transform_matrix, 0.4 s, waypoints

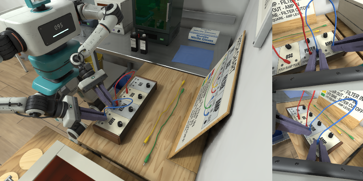R 519 -206 80, 49 59 -64, 77 -64 0, 10. L 516 -131 79, 74 -15 -65, -20 -98 0, 10. Base. Camera 884 -512 657, -38 62 -69, 87 48 -4
right matrix: 0.409 0.768 0.492 0.519 0.489 -0.640 0.593 -0.206 0.771 -0.002 -0.637 0.080; gripper: 0.010
left matrix: 0.641 -0.201 0.740 0.516 -0.131 -0.980 -0.153 -0.131 0.756 0.001 -0.655 0.079; gripper: 0.010
base: 0.000 0.000 0.000

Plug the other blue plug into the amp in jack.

right matrix: 0.413 0.762 0.500 0.517 0.486 -0.648 0.586 -0.207 0.770 0.001 -0.638 0.072; gripper: 0.000
left matrix: 0.625 -0.212 0.751 0.516 -0.141 -0.977 -0.159 -0.133 0.768 -0.007 -0.640 0.082; gripper: 0.000
base: 0.001 0.000 0.000
